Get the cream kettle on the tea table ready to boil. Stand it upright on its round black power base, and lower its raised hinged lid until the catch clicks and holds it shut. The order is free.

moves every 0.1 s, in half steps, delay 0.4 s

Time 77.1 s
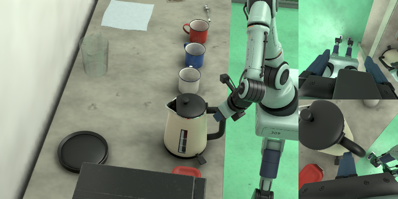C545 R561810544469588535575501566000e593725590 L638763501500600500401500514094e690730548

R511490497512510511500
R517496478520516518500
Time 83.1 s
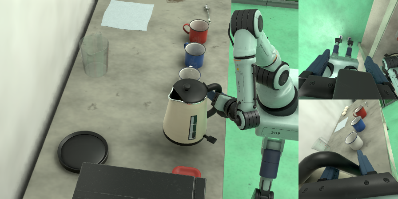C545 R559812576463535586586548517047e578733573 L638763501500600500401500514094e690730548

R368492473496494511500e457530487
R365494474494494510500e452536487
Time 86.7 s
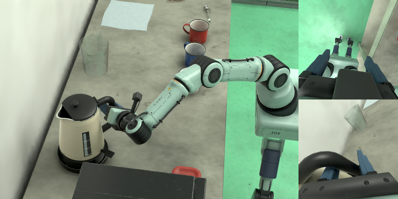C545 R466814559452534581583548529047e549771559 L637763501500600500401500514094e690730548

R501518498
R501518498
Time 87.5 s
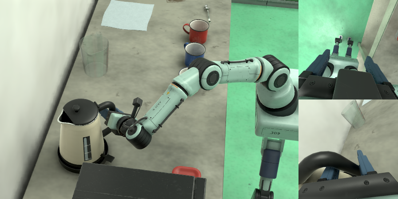C545 R466820560452534581582549528047e548774558 L637763501500600500401500514094e690730548

R502494497493500508500
hold
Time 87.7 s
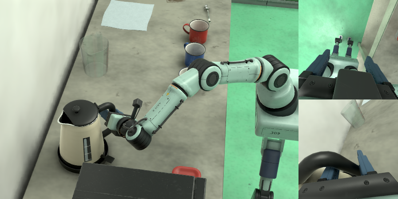C545 R466821560452534581582549528047e548774558 L637763501500600500401500514094e690730548

R499496497
R499498497
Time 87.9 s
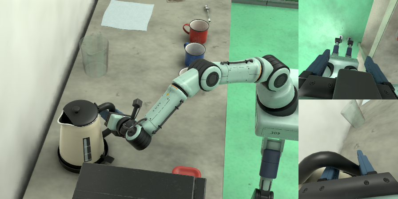C545 R466821560452534581582549528047e548774558 L637763501500600500401500514094e690730548

R501500498
R500506500500500500514
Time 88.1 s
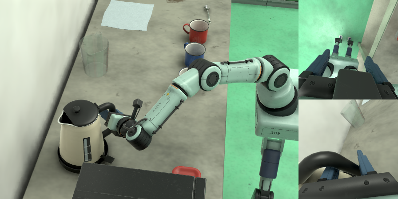C545 R466821560452534581582549528047e548774558 L637763501500600500401500514094e690730548

R500508500500500500510
hold
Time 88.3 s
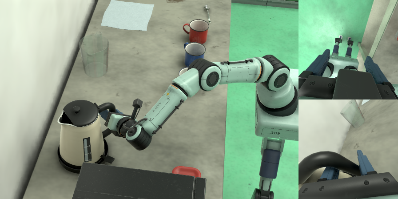C545 R466821559452535581582549528047e548774558 L637763501500600500401500514094e690730548

hold
R501508498500498500504
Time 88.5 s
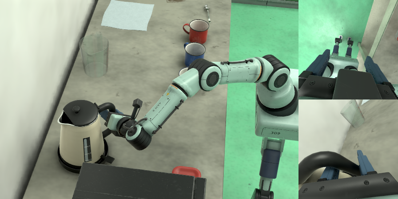C545 R466822559452535581582550528047e548774558 L638763501500600500401500514094e690730548

R501504498503496495500
R501502498506494490500
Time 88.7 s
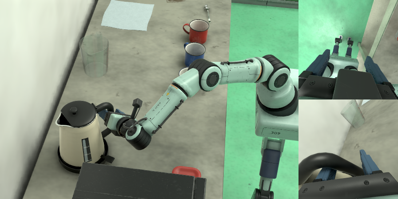C545 R466821560452534581582549528057e547775558 L638763501500600500401500514094e690730548

R502502497511492481500
R502504497514490476500
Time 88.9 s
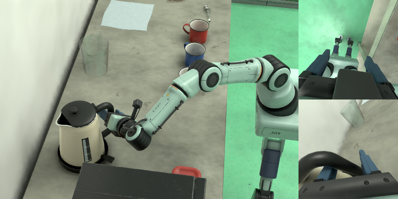C545 R466822559452534581582549528057e547775558 L638763501500600500401500514094e690730548

R505504496516488472500
R506504494517488470500e496504502
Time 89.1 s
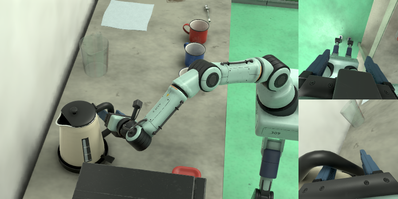C545 R466822559452534581582549528061e547775558 L638763501500600500401500514094e690730548

R514496480518488473500
R525488461515490478500
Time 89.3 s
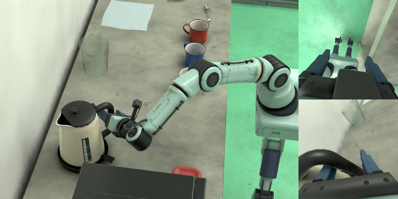C545 R466822559452534580583547530061e547775558 L638763501500600500401500514094e690730548

R540474438509494484500
R554460421
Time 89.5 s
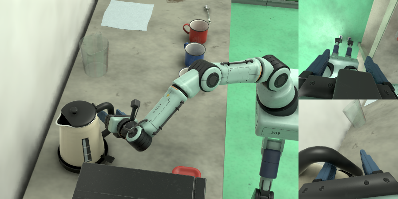C545 R467823559452535580586538535061e547775558 L638763501500600500401500514094e690730548

R559440421
R559426428
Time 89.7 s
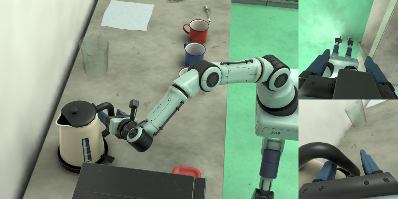C545 R467823558452535580587529539061e547775558 L638763501500600500401500514094e690730548

R551422444
R541432457
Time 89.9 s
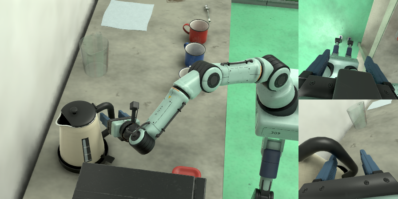C545 R470822554452535580587523542061e548775556 L638763501500600500401500514094e690730548

R528452472
hold
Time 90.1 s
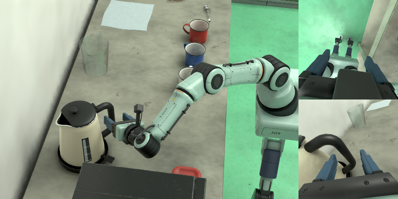C545 R473819549452535580588522543061e551774553 L638763501500600500401500514094e690730548

hold
hold
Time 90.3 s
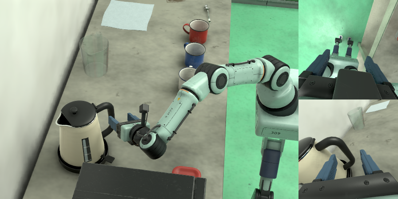C545 R477813544452535580588522543061e553772551 L638763501500600500401500514094e690730548

R500498500
hold
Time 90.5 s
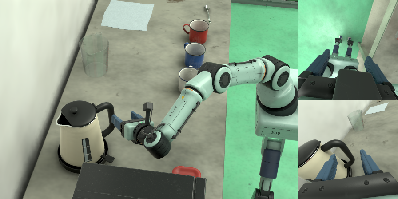C545 R481807540452535580588522543061e555770550 L638763501500600500401500514094e690730548

hold
hold
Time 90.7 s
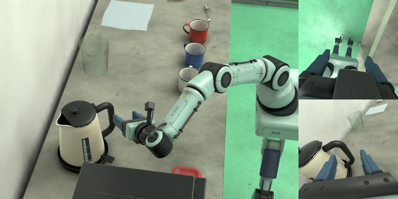C545 R482806539452535580588522543061e555770549 L638763501500600500401500514094e690730548

R500502500
R500504500
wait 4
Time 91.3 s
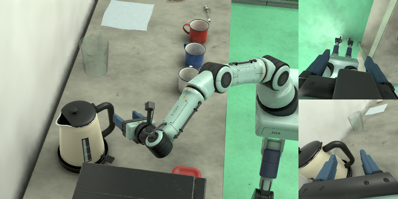C545 R482806539452535581588522543061e555770549 L638763501500600500401500514094e690730548

hold
hold
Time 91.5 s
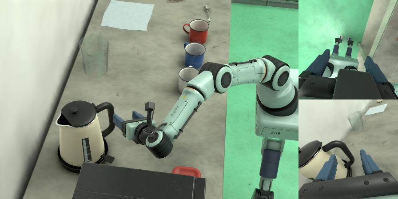C545 R482806539452535581588522543061e555770549 L638763501500600500401500514094e690730548

hold
hold
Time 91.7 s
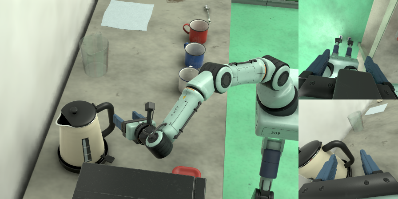C545 R482806539452535581588522543061e555770549 L638763501500600500401500514094e690730548

hold
hold
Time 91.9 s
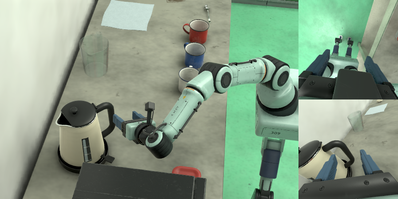C545 R482806539452535581588522543061e555770549 L638763501500600500401500514094e690730548

hold
hold
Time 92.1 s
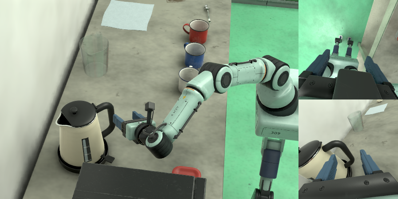C545 R482806539452535581588522543061e555770549 L638763501500600500401500514094e690730548

hold
hold
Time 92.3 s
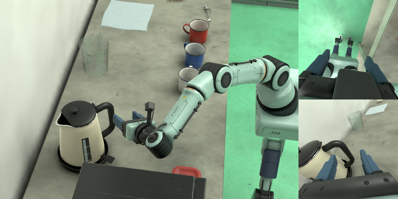C545 R482806539452535581588522543061e555770549 L638763501500600500401500514094e690730548

done
